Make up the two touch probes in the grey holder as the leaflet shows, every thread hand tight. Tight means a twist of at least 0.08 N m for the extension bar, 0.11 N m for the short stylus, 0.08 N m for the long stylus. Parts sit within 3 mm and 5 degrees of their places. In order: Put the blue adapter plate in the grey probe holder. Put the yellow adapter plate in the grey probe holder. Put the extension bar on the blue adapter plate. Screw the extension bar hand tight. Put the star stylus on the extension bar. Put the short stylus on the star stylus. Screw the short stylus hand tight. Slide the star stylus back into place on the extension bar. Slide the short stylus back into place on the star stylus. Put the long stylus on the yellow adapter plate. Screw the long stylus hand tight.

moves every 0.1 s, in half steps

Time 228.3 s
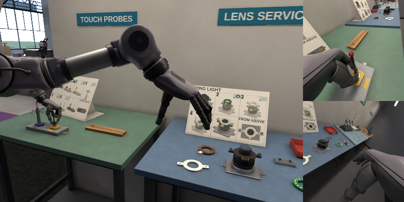C516 R520550375506600505599495490096t515488623i526605624m505606625r484606622l460602603e414522365 L360616529510591459412489454002t513466624i521442626m505456569r489460561l473463555e286511509

L506500500500544500500
L508500500500570500500m500500497r500499497l500499498
L510500498500586500500
L510500496498594500500t504486496m500500497r500499498
L508500496498596502500r500499499l500499499
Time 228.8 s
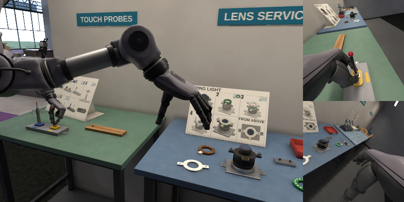C516 R520551375506600505599495490096t515488623i526605624m505606625r484606622l460602603e414522365 L361616529488591461401489506002t513466624i521442626m505456565r488459557l473462552e298514519

L508500494498596502500
L506500492500596502500m500499499r500498499l500499499
L504500490500594502500
L504500490500594502500
L502500490500590502500
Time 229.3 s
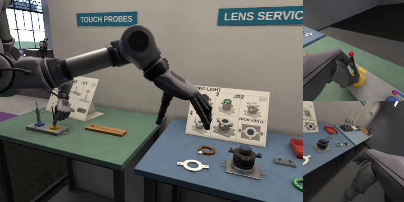C516 R520550375506600505599495490096t515488623i526605624m505606625r484606622l460602603e414522365 L362616528461591487447489584003t514467624i521442626m505455563r488457556l472460551e319525516

L500500492500576502500
L500500494500554504500t503486496i499514495l500499500
L500500498500520504500t501493498i499507498
L498500502500486502500t500500499i500500499l500501500
L498500506502450500500t500501500i500499500l500501500
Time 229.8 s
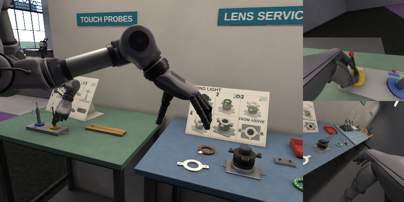C516 R520550375506600505599495490096t515488623i526605624m505606625r484606622l460602603e414522365 L362616527458591500477489597004t513467624i521442626m505455563r488457556l472460551e327528511

L496500510502420500500
L496500512500398500500t501501500i500499500
L494500512500384498500t501501500i500499500
L492500508500382498500t500505500i500495499m500500501r500501501l500500501
L488500506500378498500t501503500m500501505r500502505l500501504
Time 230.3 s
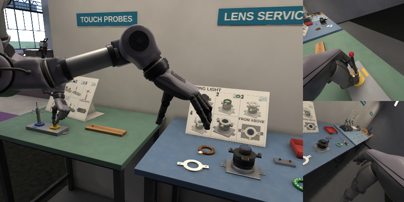C516 R520550375506600505599495490096t515488623i526605624m505606625r484606622l460602603e414522365 L362616529472591468411488544008t514470624i522439626m505455563r488457556l472461551e306518520

L488500506500380498500m500502507r500503506l500501505
L488500502500388498500t501499500m500501509r500502508l500501507
L490500500500406496500t501495500i500503500r500501506l500501505
L494500498502432496500t500495500
L498498500502462498500t500496500
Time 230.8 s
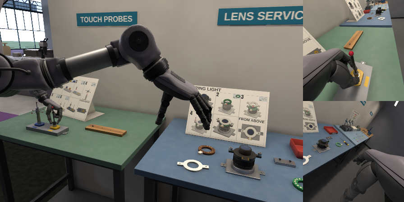C516 R520551375506600505599495490096t515488623i526605624m505606625r484606622l460602603e414522365 L360616529507591458409488460006t515468624i522437625m505457574r489460566l473462560e287511511

L500498498500484498500t500496500i500503500m500500501
Lt500502500
Li499503500
Lt501497499i500501500
L502500500502508500500t501492498i500504498m500500498r500500498l500500498
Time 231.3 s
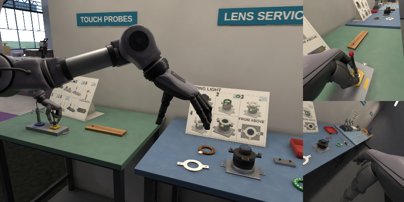C516 R520550375506600505599495490096t515488623i526605624m505606625r484606622l460602603e414522365 L360616529511590459412489454005t515469624i522440625m505457574r489460566l473463560e286511509

L502500500502520500500t501492498i500504498m500500497r500500497
L506500500500544500500i500505499m500500497r500500497l500500497
L508500500500568502500i500505499m500500497r500500497
L512498500500586500500t500493498i499507498m500500497r500500497l500500498
L512498498498594500500t500491498i499508497m500500497r500500497l500500498
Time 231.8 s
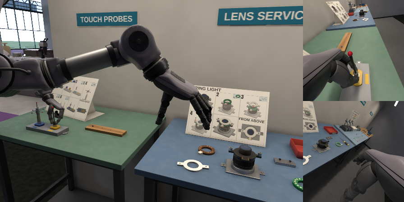C516 R520551375506600505599495490096t515488623i526605624m505606625r484606622l460602603e414522365 L361616529491591460401489498003t515466624i522441625m505457570r489460561l473463556e294513518

L510498496498594502500t501489497i499509497m500500497r500500497l500500498
L510500494498594502500t501488497m500500497r500499497l500500498
L508500494498596502500t502487496i499511496m500500497l500499498
L508500492500596502500t502487496m500500497r500499498l500499498
L506500490500596502500r500499499
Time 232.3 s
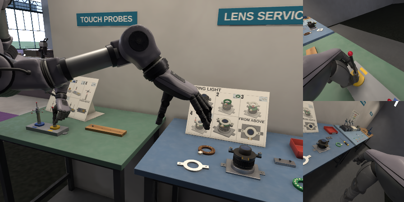C516 R520551375506600505599495490096t515488623i526605624m505606625r484606622l460602603e414522365 L362616528463591480433489573002t514466624i522441625m505456565r488459557l473462553e315523518

L504500490500592502500m500499498r500499499l500499499
L504498490500576502500
L502498492500554502500m500499499r500499499l500499499
L500500498500520502500t501494498i500505498
L500500502500488502500t500501500i500500499m500501501r500501500l500501500
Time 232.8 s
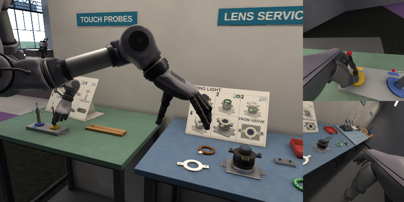C516 R520550375506600505599495490096t515488623i526605624m505606625r484606622l460602603e414522365 L362616527458591503482489598002t514466624i522441625m505455563r488458556l472461551e328528510

L498500506500452502500i500499500r500501501l500501501
L498500508500418500500
L496500510500396498500t501500500i500499500
L492500510500384498500t500501500i500498500
L490500508500380498500t500503500i500497500
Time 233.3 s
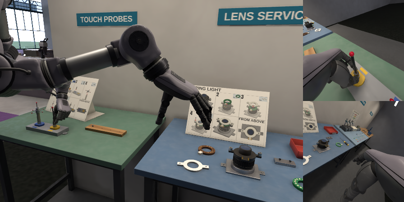C516 R520550375506600505599495490096t515488623i526605624m505606625r484606622l460602603e414522365 L362616528464591478429488569005t514468624i522439625m505456564r488458557l473461552e311521519

L488500508500380498500i500498500
L488500506500382498500t500503500m500500502r500501502l500500501
L488500502500386498500t501500500i500498501m500500508r500501507l500501506
L490500498500406498500t501496500i500502501m500500510r500501509l500501507
L492500498502436496500t501495500i500503500
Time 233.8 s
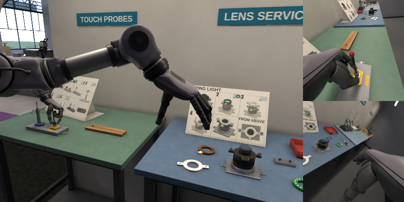C516 R520551375506600505599495490096t515488623i526605624m505606625r484606622l460602603e414522365 L360616529503590457406488468008t515470624i522436626m505457571r489460563l473462557e289511513

L498498500502464496500t500496500i499506500
L500498498502484498500t500501500i499505500
Li499505500
Lt501495499i500504498
Lt502488497i500507497m500500497r500500497l500500498
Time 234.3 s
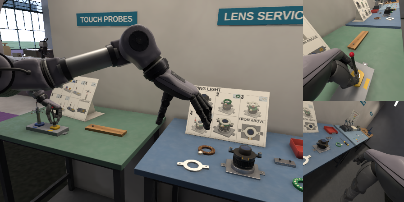C516 R520550375506600505599495490096t515488623i526605624m505606625r484606622l460602603e414522365 L360616529511591460412489453005t514469624i521441626m505456574r489460566l473462559e286511509

L500502500500508500500t502483495i499512495
L502502500500522500500m500500497r500500497l500500497
L506500502500544502500i499514495m500500497r500500497
L508500500500568502500m500500497l500500498
L510500500498586500500m500500497r500500497l500500498
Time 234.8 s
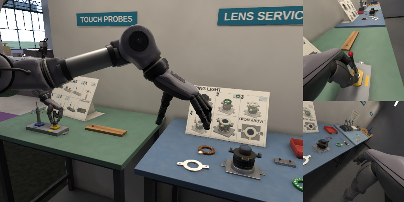C516 R520551375506600505599495490096t515488623i526605624m505606625r484606622l460602603e414522365 L361616529501591458404489473002t514466624i521441625m505456570r489460561l473462556e291512515

L510500498498596500500
L510500496498598500500m500500497r500499497l500499498
L508500494500596502500
L508500492500598502500m500500497r500499498l500499498
L506502490500596502500
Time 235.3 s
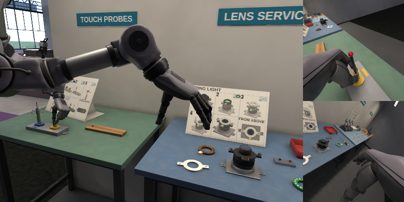C516 R520551375506600505599495490096t515488623i526605624m505606625r484606622l460602603e414522365 L362616528467591474421489561001t513466624i521442626m505456565r488459557l473461553e310521519

L504500490498596502500t504486496m500499498r500499499l500499498
L502500490500594502500
L502500492500576502500
L500500494500554502500t503487496i499513495r500499499
L500500498500522502500t501493498i499506498
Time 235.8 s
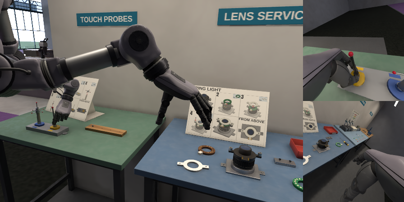C516 R520550375506600505599495490096t515488623i526605624m505606625r484606622l460602603e414522365 L362616528459591501480489597002t514466624i521442626m505455563r488457556l472460551e327528510

L500500500500488502500t499500500i500499500r500501500
L498502504500450502500t500501500r500501501
L496502508500418500500i500499500
L494500510500396500500t501500500i500499500
L492500512500386500500t501501500i500498500
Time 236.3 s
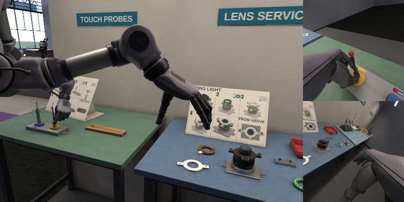C516 R520550375506600505599495490096t515488623i526605624m505606625r484606622l460602603e414522365 L362616528460591486444488582005t513468624i522440626m505455563r488458557l472460551e316523517

L492500510500382498500t501504500i501495500m500500501r500500501l500500501
L490500508500378498500t501505500m500501505r500501505l500501504
L488500504500384498500t501503500i500497500m500502507r500502506l500501504
L488500502502390498500t501499500i500501500m500501509r500502508l500502507
L490498500502408498500t500494500i499505500
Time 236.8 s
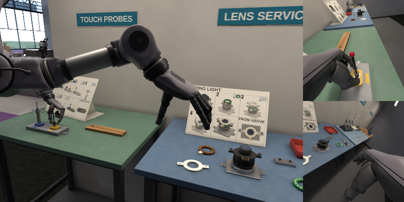C516 R520551375506600505599495490096t515488623i526605624m505606625r484606622l460602603e414522365 L361616529496591458402487483011t515472624i522435626m505457571r489460563l473462556e292512516

L494498498502434496500i499506500m500499504
L498500498502462496500t500495500i499506500
L500500498t501500500i499506500
L500500500500496500500t501497499i500504498
Lt501491497i499509496m500500498r500499498l500500498
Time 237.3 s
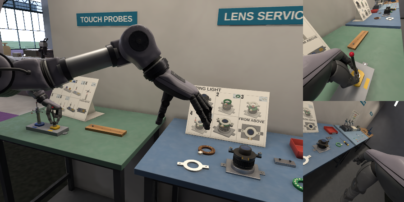C516 R520550375506600505599495490096t515488623i526605624m505606625r484606622l460602603e414522365 L360616529510591459412489453004t515469625i521441626m505456574r489460566l473463559e286511509

Lt502485495i499512494m500500497r500500497
Lt502485496i499514495m500500497r500500497l500500497
Lm500500497r500500497
Lt503487496m500500497r500500497l500500498
Lm500500497r500500497l500500498
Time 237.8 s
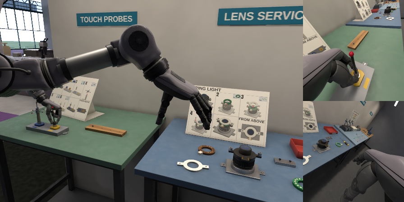C516 R520550375506600505599495490096t515488623i526605624m505606625r484606622l460602603e414522365 L360616529510591459412489453002t514466624i521442626m505456570r489460562l473463556e286511509

L502500500500508500500m500500497r500500497l500500498
L504500500500522500500
L506500500500544500500m500500497r500499497l500499498
L508500498500568500500
L510500498500586500500m500500497r500499498l500499498
